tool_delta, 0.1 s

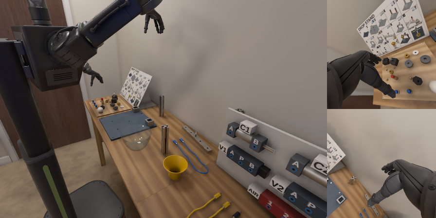R -59 8 967, 0 100 0, 69 0 72, 81, tips 13 -10 103, 18 89 104, 3 89 105, -11 90 102, -24 88 86. L -514 387 1230, 0 100 0, -55 0 -84, 81, tips 13 10 103, 18 -89 104, 3 -90 105, -11 -90 102, -24 -88 86. Base. Camera 590, 1 44 90, 100 -2 0

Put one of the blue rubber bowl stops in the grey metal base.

R500500500500500500500 L464507565500500494500 B500500500
